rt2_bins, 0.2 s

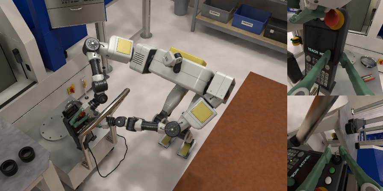R 771 -421 807, 86 -25 -44, 39 -22 89, 24. L 649 -425 698, 42 -88 -22, -91 -40 -10, 29. Camera 1439 598 2269, -57 -39 -73, -57 82 0

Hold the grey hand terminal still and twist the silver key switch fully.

0 106 138 141 130 131 127 206 124 138 130 128 128 129 156
